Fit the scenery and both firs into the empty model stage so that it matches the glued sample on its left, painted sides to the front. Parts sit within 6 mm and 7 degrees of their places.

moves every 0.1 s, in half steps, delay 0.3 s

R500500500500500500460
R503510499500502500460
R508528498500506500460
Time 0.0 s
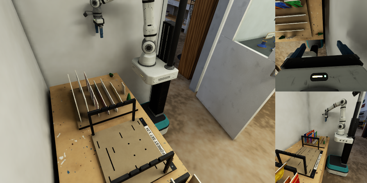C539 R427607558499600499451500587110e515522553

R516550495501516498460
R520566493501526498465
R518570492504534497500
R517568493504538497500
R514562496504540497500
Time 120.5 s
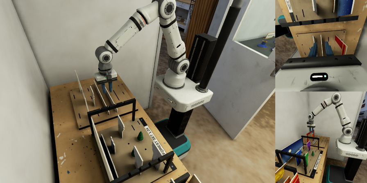C539 R460641421502600499412501453026e531534456

R418516583
R420532580
R425548573
R440560560
R457568542
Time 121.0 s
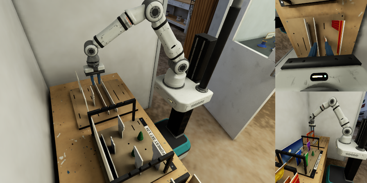C539 R439644443502600499412501453026e518540463

R477562523
R491546508
R499524502
R501510498
hold
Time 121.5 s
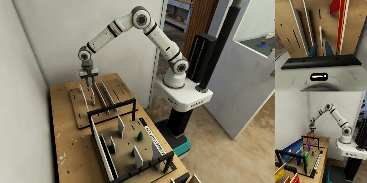C539 R427659455502600499412501453026e504551467

hold
R500498500
hold
hold
R500510500
R500524500
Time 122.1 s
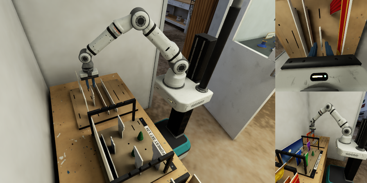C539 R427661455501600499412501453026e503552467

R501538498
R501544498
R501542498
R502532501
R502516501
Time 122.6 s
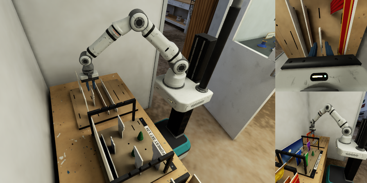C539 R427666454501600499412501453026e501554467

R502506501
hold
R500500500500500500474
hold
hold
hold
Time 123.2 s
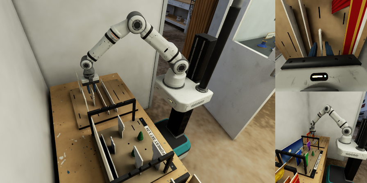C539 R427672455501600499412501453026e499557466

hold
hold
hold
hold
R500496500
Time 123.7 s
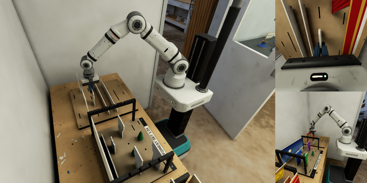C539 R427672455501600499412501453005e499557466

R500484500
R498466499
R505438496
R515416491
R530404481
R543402470
R554404463
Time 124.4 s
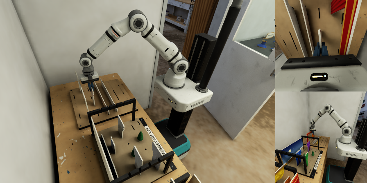C539 R427666454501600499412501453004e502554466

R562408462500500500500
R570412459
R576416455
R580420453
R581424452
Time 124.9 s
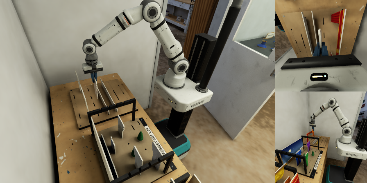C539 R438641447501600499412500453004e518540465

R585432447
R587440444
R588446439
R590448436
R591454432
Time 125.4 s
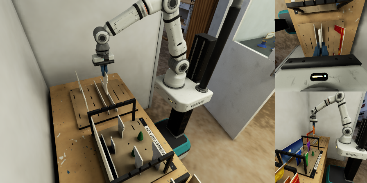C539 R459622435500600499412500453004e539529465

R593464430
R592478427
R591492429
R582518434
R567544446
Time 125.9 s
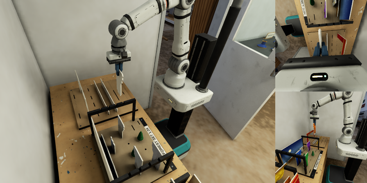C539 R482609419500600499412500453004e556524466

R545578464
R526600482
R511614496
R503618502
R500622503
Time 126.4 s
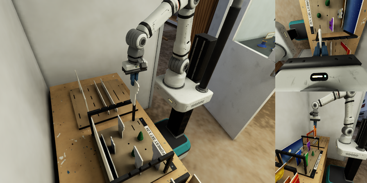C539 R500616404500600499412500453004e561523465

R499622502
R497616500
R497606500
R500584500
R503562500
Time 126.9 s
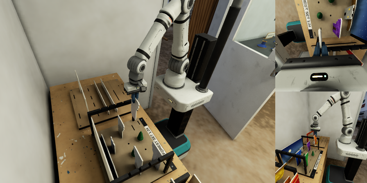C539 R502646404501600499412501453004e550528453

R503538500
R502522501
hold
hold
hold
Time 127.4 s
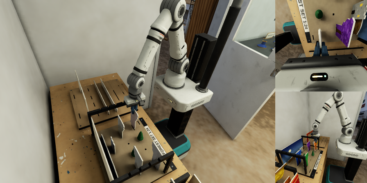C539 R502666404501600499412500453004e540534443

hold
R500500500
R500502500
R502504501
R502506501
R502508501
R500508500
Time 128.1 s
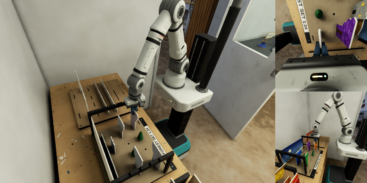C539 R502668404501600499412500453004e539535442

R500508500
R500508500
R502510501
R500510500
R500508500
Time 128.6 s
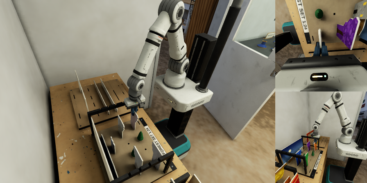C539 R502670404501600499412500453004e538536441

hold
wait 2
R500500500500500500514
R500500500500500500506
hold
hold
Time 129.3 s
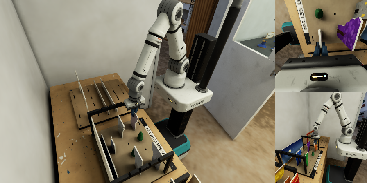C539 R502672404501600499412500453004e537537440

hold
hold
R502490501
R502472501
R499442502
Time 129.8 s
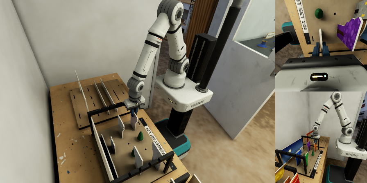C539 R502672404501600499412500453010e537537440

R492414504
R479400511500500500516
R458400521
R436416534
R419436546
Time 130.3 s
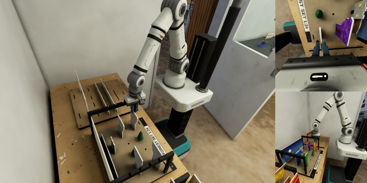C539 R501661404501600499412500453010e543532446

R407454554
R402466558
R398476560
R395482560
R395486560
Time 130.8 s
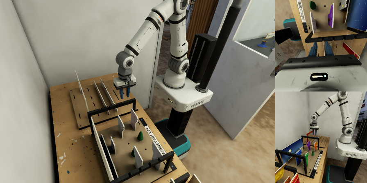C539 R485642414501600499412500453026e545528457

R396488558
R397490557
R397490557
R399494558
R400498559
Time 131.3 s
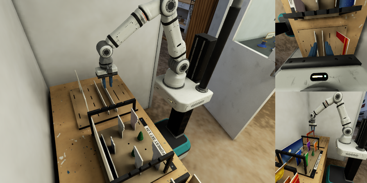C539 R459637429501600499412501453026e532532460

R400504559
R400508559
R403520556
R405532550
R420546541
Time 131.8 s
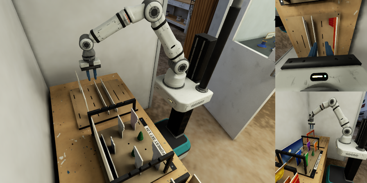C539 R433635444501600499412501453026e516541464

R441558530
R465556519
R485544509
R496526502
hold
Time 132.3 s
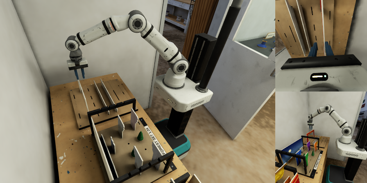C539 R412645455502600499412501453026e499557468

hold
R503500500
hold
hold
R500510500
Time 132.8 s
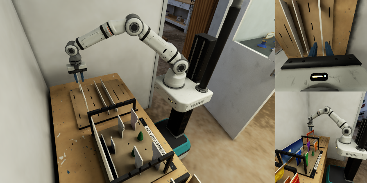C539 R409651456501600499412500453026e496560468

R498522499
R498538499
R498544499
R500542500
R498532499
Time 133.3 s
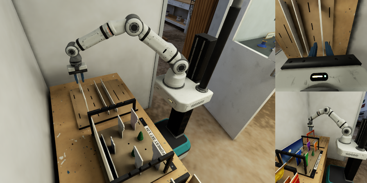C539 R410653456501600499412500453026e495561468

R500518500
hold
hold
R500498500500500500474
R500500500
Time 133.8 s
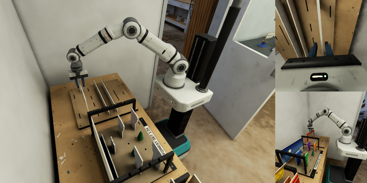C539 R409662456501600499412501453026e492565467

hold
hold
hold
hold
R500496500
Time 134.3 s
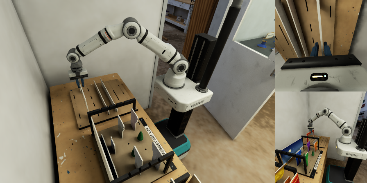C539 R409662456501600499412501453013e492565467

R500484500
R500464500
R506436499
R514414498
R526400495
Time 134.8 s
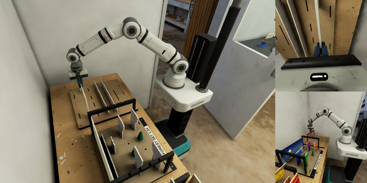C539 R409661456501600499412501453004e493564467

R539396495
R549394493
R557394491
R564398489
R567402486
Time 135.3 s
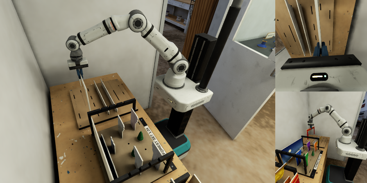C539 R414640455501600499412500453004e502553468

R572408480
R578414472
R584424464
R588434455
R593446446
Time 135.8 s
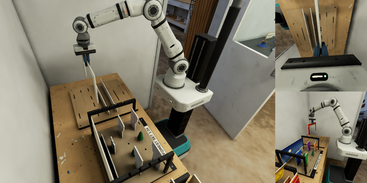C539 R430615452500600499412500453004e520538468

R595454440
R596462435
R596468433
R596474433
R594476431
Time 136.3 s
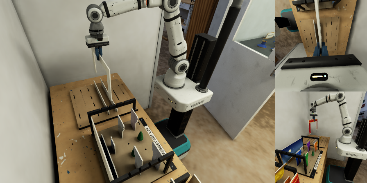C539 R452599440500600499412500453004e541528468

R594480431
R594484431
R592488427
R591492422
R593496420
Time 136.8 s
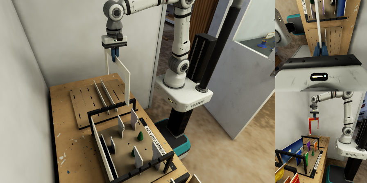C539 R477592423500600499412500453004e557523469

R594500421
R594506421
R593512423
R590522423
R588534426
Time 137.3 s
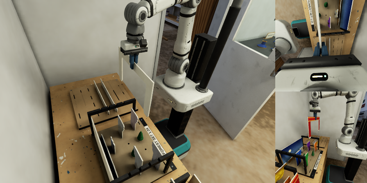C539 R500590404500600500412500453004e566522469

R580554433
R570574440
R547596456
R528610471
R510618487
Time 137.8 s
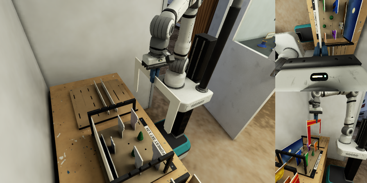C539 R523597386500600500412500453004e567522466

R501618496
R497618500
R496618502
R495614504
R495606504
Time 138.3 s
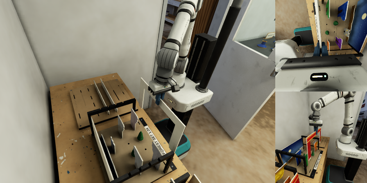C539 R530625379501600499412501453004e564525454

R498586503
R502562501
R502538501
R501520498
R500508500
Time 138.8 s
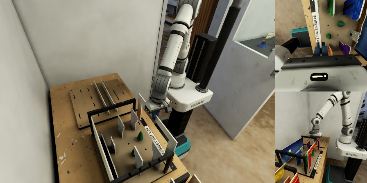C539 R529652380501600499412501453004e557530440

hold
hold
hold
R501500498
R501502496
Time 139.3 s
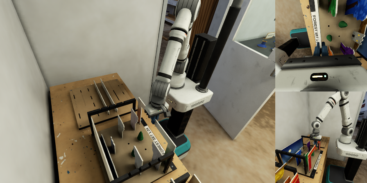C539 R529658380501600499412500453004e555532437

R501506496
R500508497
R501508498
R502508501
R502512501
R500500500500500500500
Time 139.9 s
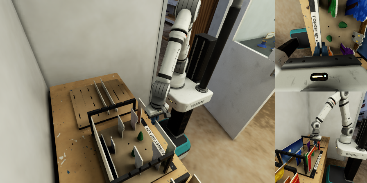C539 R529659379501600499412500453004e555533436

hold
hold
hold
hold
hold
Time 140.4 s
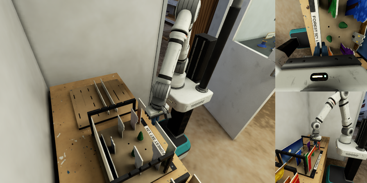C539 R529659379501600500412500453004e555533436

hold
R500496503498502499500
R500494503
R500496503
R502504501
R500508500
R500510500
